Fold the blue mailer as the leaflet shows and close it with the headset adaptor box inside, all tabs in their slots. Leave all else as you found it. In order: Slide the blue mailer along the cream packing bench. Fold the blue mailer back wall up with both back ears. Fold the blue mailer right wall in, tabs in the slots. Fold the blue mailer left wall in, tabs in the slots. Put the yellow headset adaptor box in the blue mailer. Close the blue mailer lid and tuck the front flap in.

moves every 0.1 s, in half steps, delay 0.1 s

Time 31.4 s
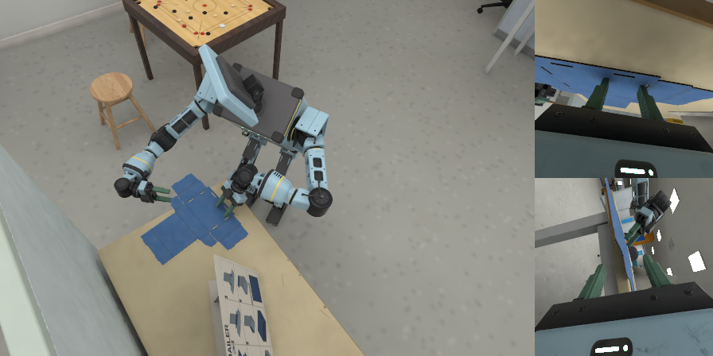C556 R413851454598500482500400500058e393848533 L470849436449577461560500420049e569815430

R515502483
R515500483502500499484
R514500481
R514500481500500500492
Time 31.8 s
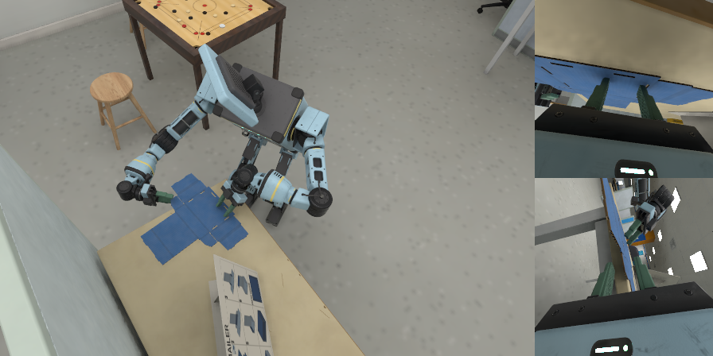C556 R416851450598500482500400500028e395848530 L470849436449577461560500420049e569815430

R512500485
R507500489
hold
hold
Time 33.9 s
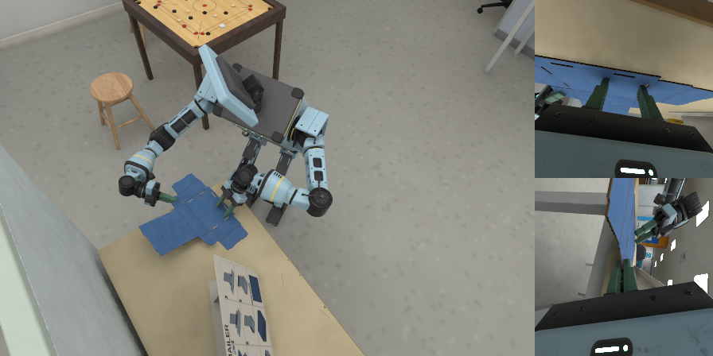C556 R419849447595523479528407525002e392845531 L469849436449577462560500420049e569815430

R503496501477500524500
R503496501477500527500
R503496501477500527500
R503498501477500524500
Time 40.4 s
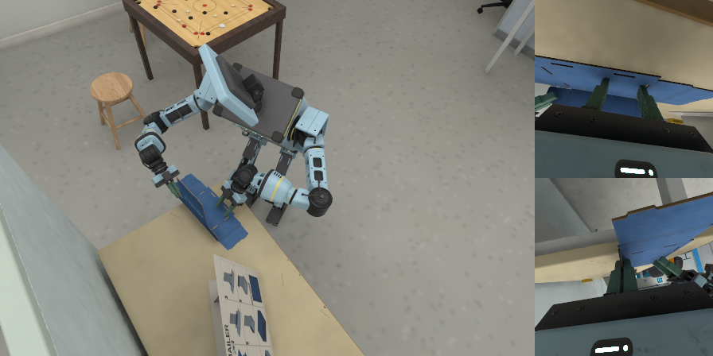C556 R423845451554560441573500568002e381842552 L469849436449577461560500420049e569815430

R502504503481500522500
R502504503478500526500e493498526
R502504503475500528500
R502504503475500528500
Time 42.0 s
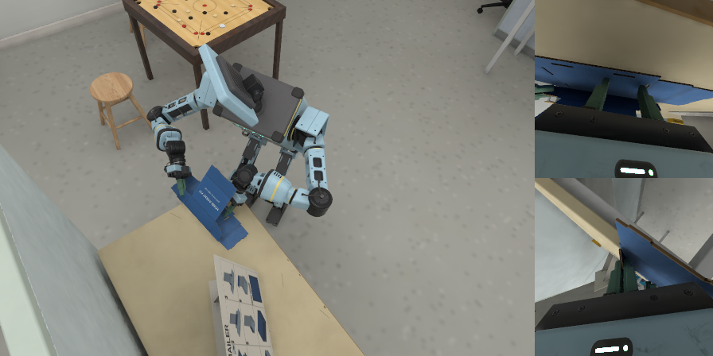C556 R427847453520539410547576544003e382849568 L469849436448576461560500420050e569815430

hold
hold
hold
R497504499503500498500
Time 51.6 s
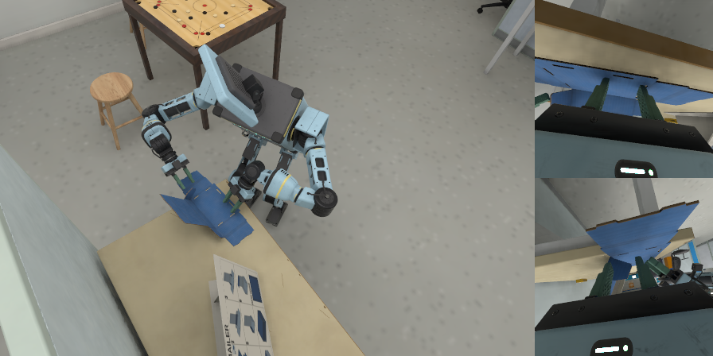C556 R432843464554560441573500568040e378840563 L477849441448576461560500420050e575815430

hold
hold
hold
R491500515500500500503 L502486496
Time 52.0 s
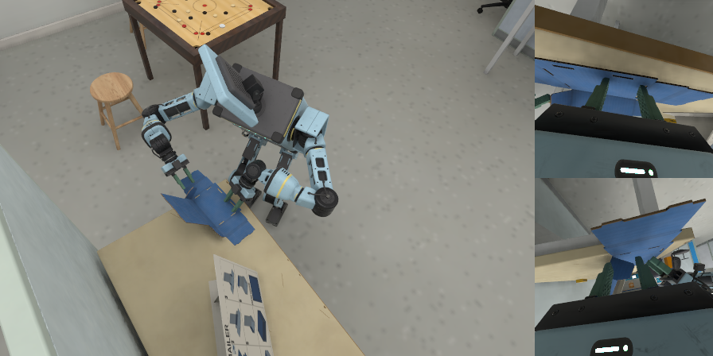C556 R432843464554560441573500568040e378840563 L478849442448576461560500420050e575815430

R479498534500500500497 L504466491503500498500
R468496554 L499462484511492498500
R463496564500500500493 L496476483518484495500
R457496567 L495488484523480495500
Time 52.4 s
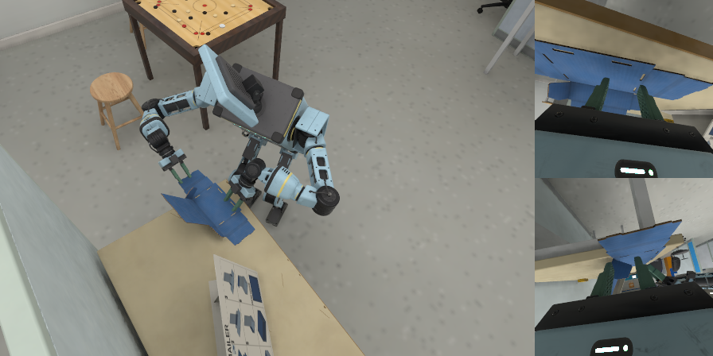C556 R427842472554560441574500568035e377838571 L478844440451579464563503422050e576812430

R461496565502500499500 L493494485524478497500
R472500549504504495500 L493496485526478496500
R482506528507510489500 L495496484526478496503
R491508513511514484500 L495498484526478496500
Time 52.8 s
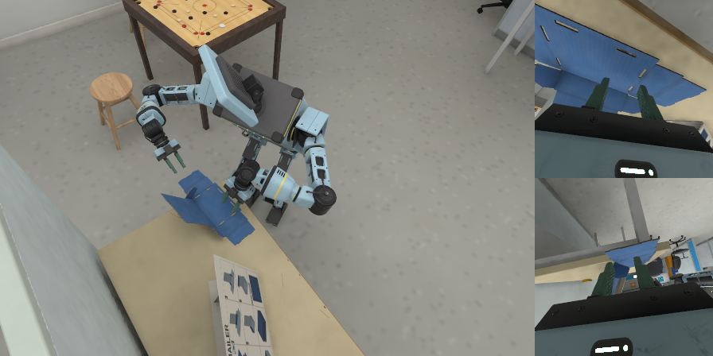C556 R420842484554560441575497566035e376831588 L477842437459587472575514435050e572810430

R499510506512518481503 L495498484526478496497
R502510503513518480500 L496498486526478496500
R502508503513518480500 L496496486526478496500
R503508501512518481495 L495496484526478496500
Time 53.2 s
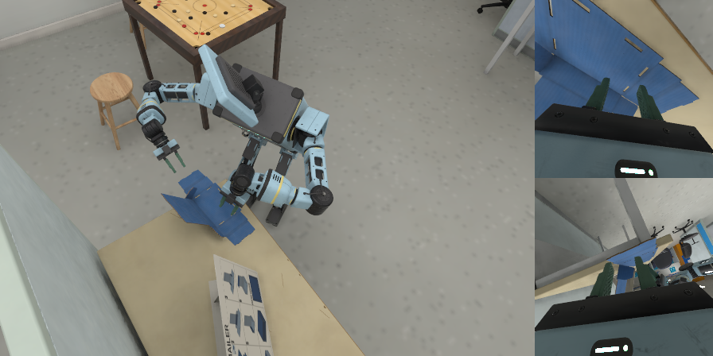C556 R420844486555557439581480555038e376828593 L476841433466592483585523452049e568810429

R503510501512518481500 L495496484526476496500
R501510502513518480500 L494496487524478497500
R502508503513518480500 L494496487524478497503
R502508503512518481500 L493496485526478496500
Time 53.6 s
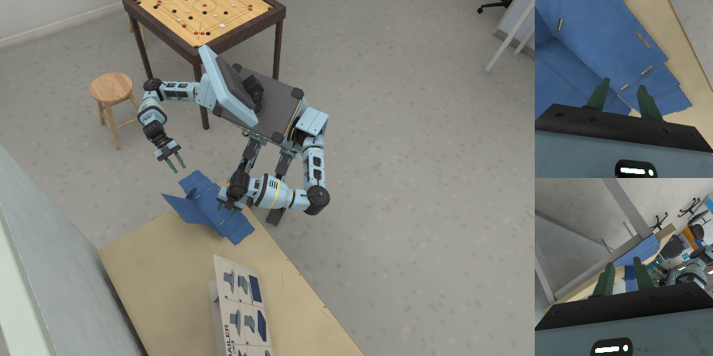C556 R420846486555555437584463541033e376827595 L474840430470595496592527472049e565810429

R501508502512518481500 L491496486526478496495
R499508503513518480500 L491496486526478496500
R500508504513518480500 L493496485526476496500
R502508503512518481500 L492494488526478496500
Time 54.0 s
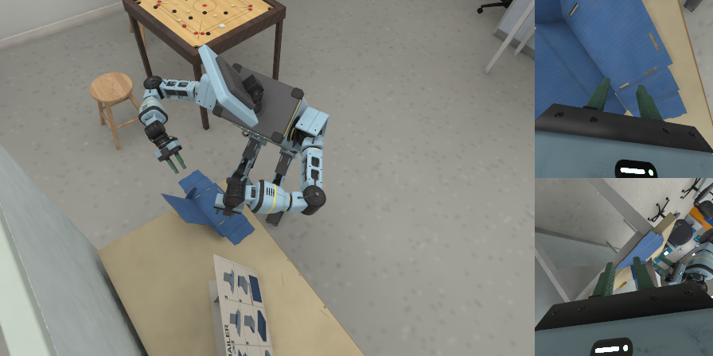C556 R420847486554553435582448525033e377825598 L473839427473596510596528493047e561811429

R502508503512518481503 L492494488526478496500
R502508503512518481500 L491494486524478497500
R502508503512518481500 L491494486524478497500
R501508502513518480496 L493494485526478496503
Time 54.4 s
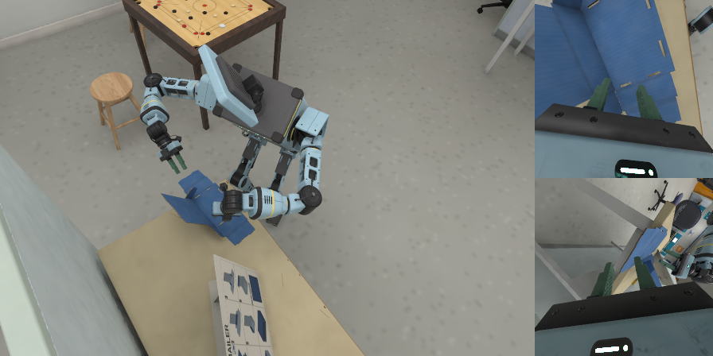C556 R421849487552551432575435509036e377823600 L471838425473593523596524514047e557811430

R499508503513518480495 L491494486526478496500
R499508503512518481500 L490494485526476496500
R501508502512518481500 L492494484526476496495
R501510502512518481500 L493494485526478496500
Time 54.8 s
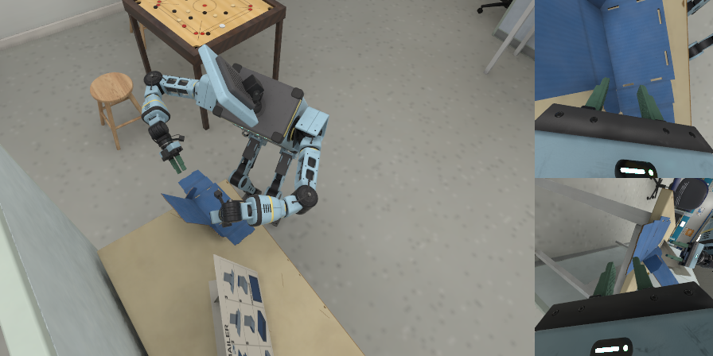C556 R421851488550550430565424493031e377821602 L469837421471588537592516535049e553811430

R500510504512518481500 L491492486524478497500
R500508504513518480500 L490492488524478497500
R499508503513518480500 L490492485526478496500
R499510503512518481500 L490492485526478496500
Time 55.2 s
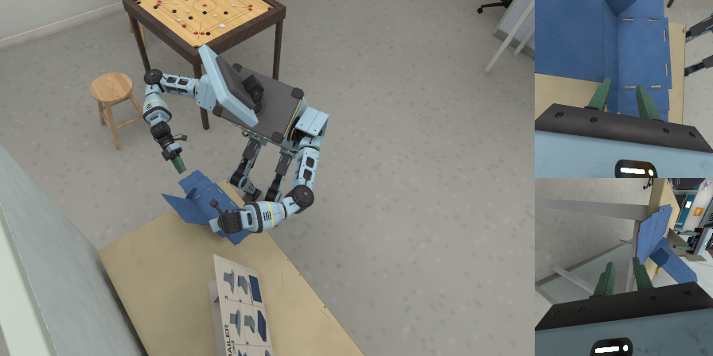C556 R421853488548549428551417477031e378820603 L467835418467581548586505551045e549812431

R501512502512518481500 L490490485526478496500
R504518500511516484500 L490492485526478496500
R508526495509512487500 L489498486524478497500
R510534489505506492500 L485514491516486495500
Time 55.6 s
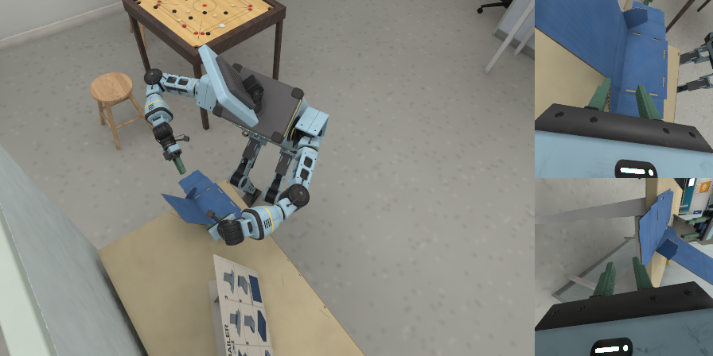C556 R421856488545549426536414465031e378819604 L465833415461572557576491564045e545812432

R510534489 L483528496508496495500
R506522494 L487524501504500495500
hold
hold
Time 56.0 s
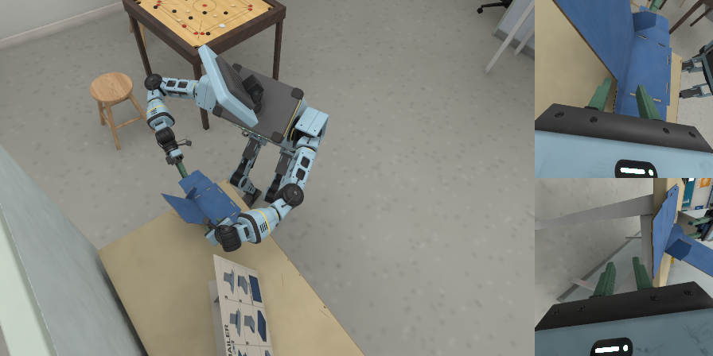C556 R423862487545549426534413463031e378825601 L462837414461570560573484567045e540813434

hold
R502500499e498494497 L498508501500500500503
R504500495 L496514505500500500497
R506500494 L495522510
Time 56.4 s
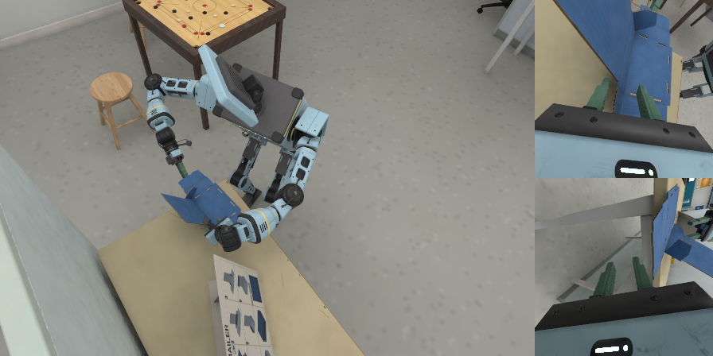C556 R423862487545549426534413463031e378825601 L462838415461570560573484567048e540813434

R506502494 L493526511
R505500492 L494530513502500499500
R506500491 L494528513
R507500493 L496522512502500499500
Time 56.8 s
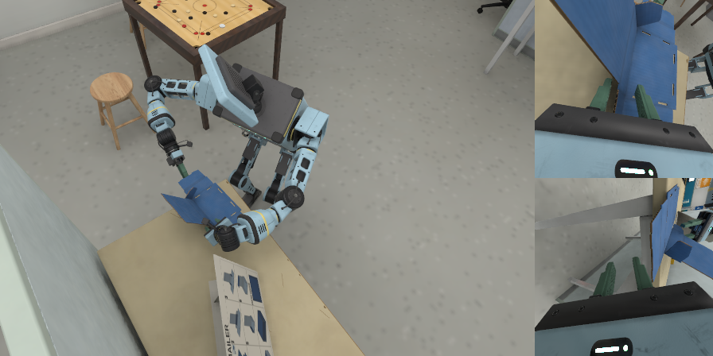C556 R425862485545549426534413463031e378826600 L461844417461570560573483567042e541817433

R507500493 L496516509502500499486
R507502493 L499508506502500499500
R507502493 L500500504501500497472
R506500494 L505498504
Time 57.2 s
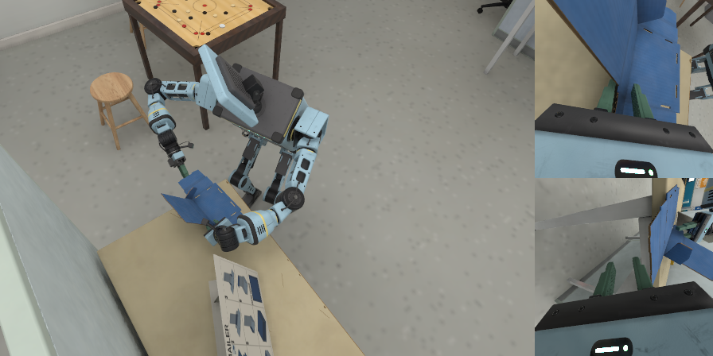C556 R426862483545549426534413463031e377829598 L461847419462570561573482566021e541819434

R506500494 L506498506502500499484
R507500493 L506498506
R506500491 L505500504
R505500492
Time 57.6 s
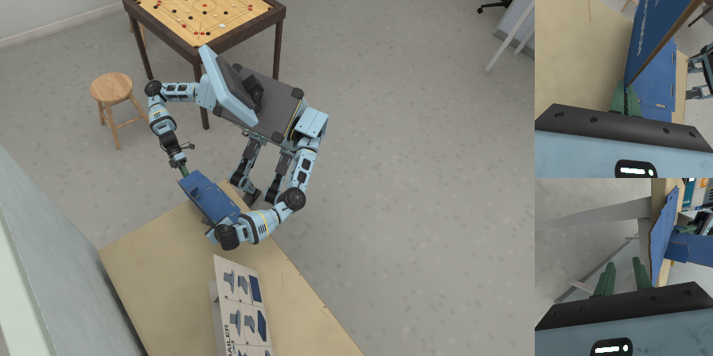C556 R428862482545549426534413463031e378831596 L462846420463570561572481566003e542819433

R504502495
hold
hold
hold
R502490499
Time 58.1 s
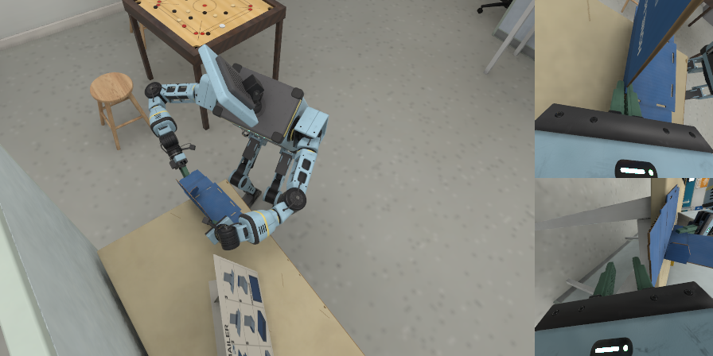C556 R428862481545549426534413463031e378833595 L462846420463570561572481566002e543820433

R502478496
R506472494
R506470494
R504468495
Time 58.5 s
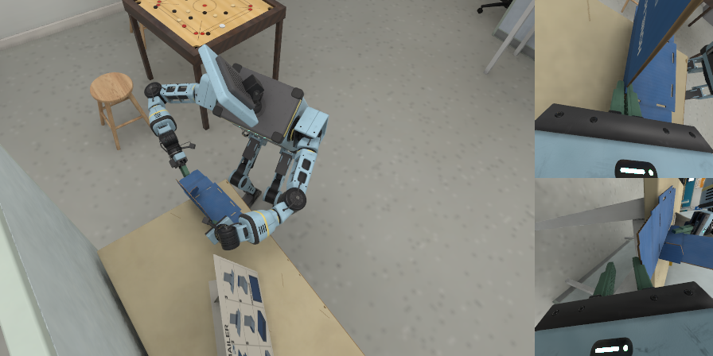C556 R429859480545549426534413463031e377833594 L462846420463570561572481566002e543820433

R504468495501500502500
R504468495505502504500
R506468494508500509500
R507466493513500513500
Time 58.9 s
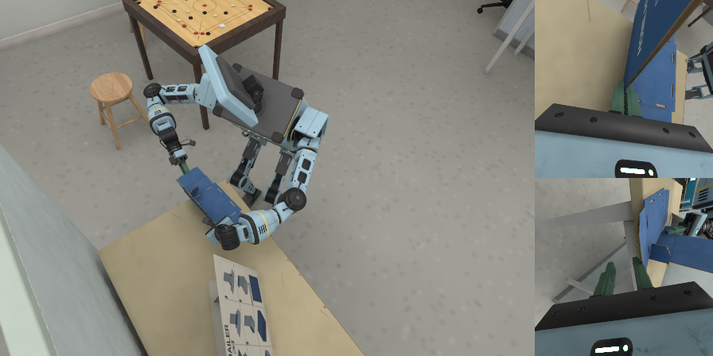C556 R430852480544551426535415461031e377832591 L462846420462569561572481566002e543820433

R508464490520500516504
R510466489522500519500
R510468489523500521500
R510470486524500523500
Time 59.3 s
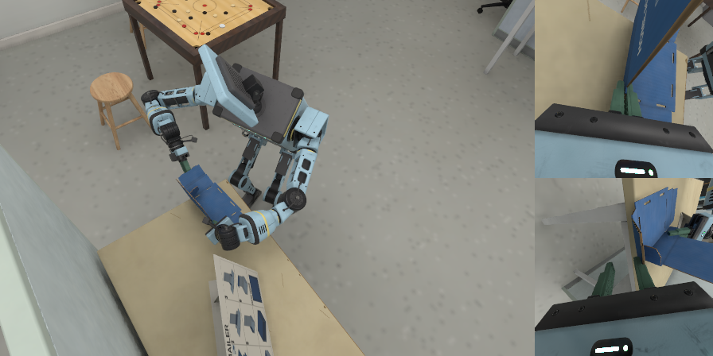C556 R431844478538565434544425452034e375833578 L462846420462569561572481566002e543820433

R512472485526500522500
R514474484526500522500
R515478483525500524500
R514478481525500524500
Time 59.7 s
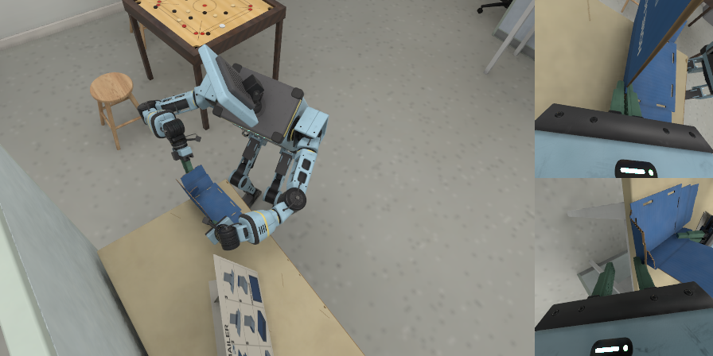C556 R434838475526581447555442440034e376829557 L462846420463570561572481566002e543820433

R515480483524500523505
R515482483526500522500e527452419
R514484484526500522500e528440428
R514486484523500521500e526436441
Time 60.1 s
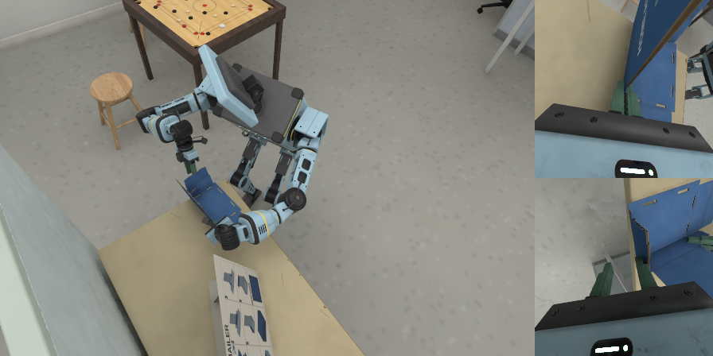C556 R437834472511592463563464431039e380820538 L462846420463570561572481566002e543820433

R513490487520500520500e525438453
R511494488518500517500e523448462
R509498492513500513500 Le505496497
R505500497507500507503
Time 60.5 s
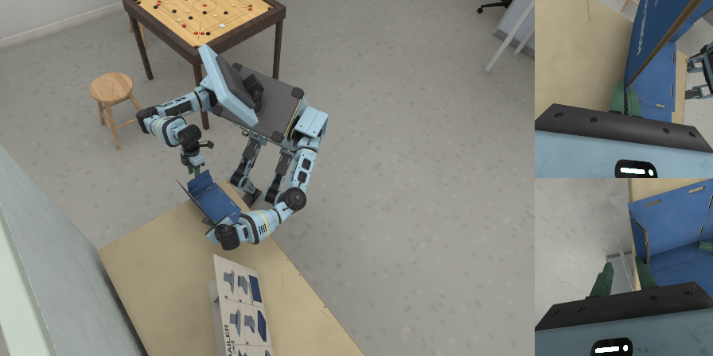C556 R439831469497597478567485427039e386807527 L462846420463570561572481566002e543819433

R502500499501500502503
R500500500500500500503
R500500500500500500496
hold
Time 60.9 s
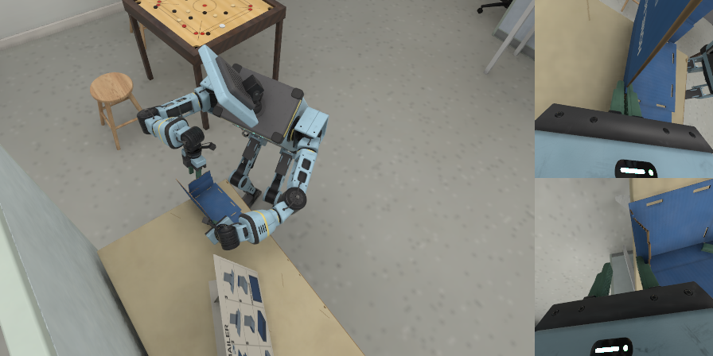C556 R440831469494598481567490427043e388806525 L462846420463570561572481566002e543819433

hold
R501496497504500502500e502482499 L501500502496500505500
R501490497506500506500 L501502502492500510500
R503488498506500506500e512468490 L503502501490500514500
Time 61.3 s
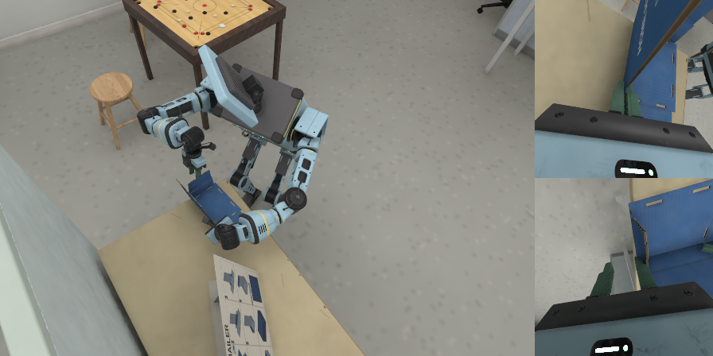C556 R440831468493598482567491427038e388804524 L462846420462570560573482566002e544819432

R503488498506500506500e512464492 L503502501487500513500
R502490496507500507500 L504500502489500512500
R504490495506500506500e512472490 L504500502489500509500
R504494495504500502500
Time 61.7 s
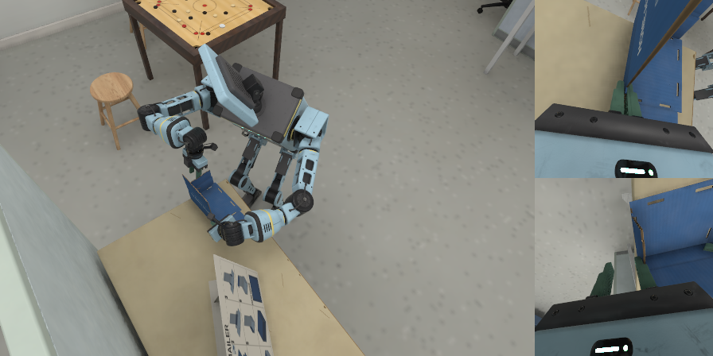C556 R440828468488598487568498426038e390798522 L463846421455571555574495567002e551821431

R504494495e504476502
R506498494 L498502501500500500500
R508498490e508480497
R510500489
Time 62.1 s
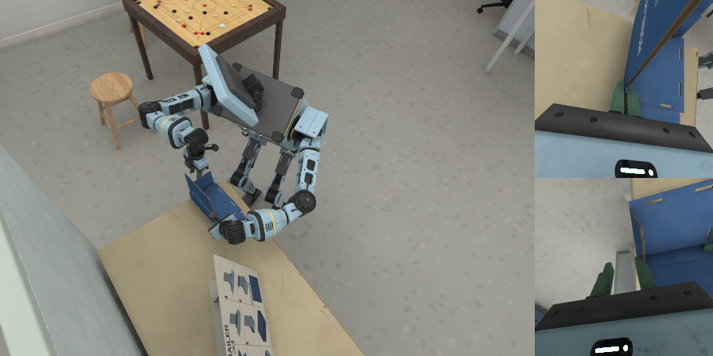C556 R441827467487599489568500426038e392793522 L463846421454571553574498567002e553821431

R510502489e510480496
R510504486 L500500500
R510506486e510486494
R511508488
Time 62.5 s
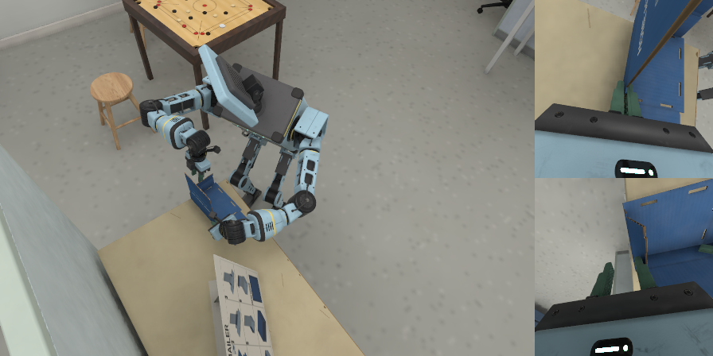C556 R443828464487599489568500426037e394790521 L463846421454571553574498567002e553822431

R509508492e508486497
R506506494
hold
hold
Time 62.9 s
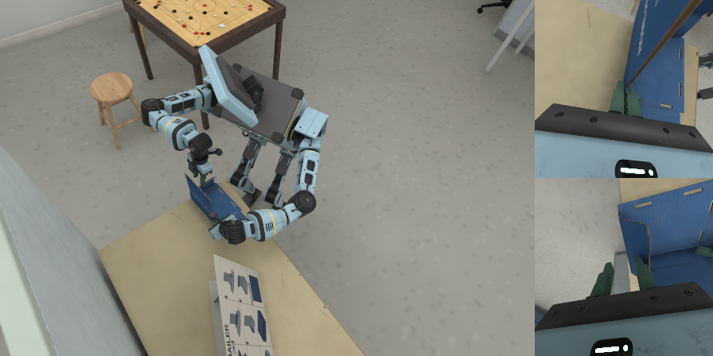C556 R445829463487599489568500426037e396787520 L463846421454571553574498567002e553822431

hold
R506506494
R512510490
R512514490
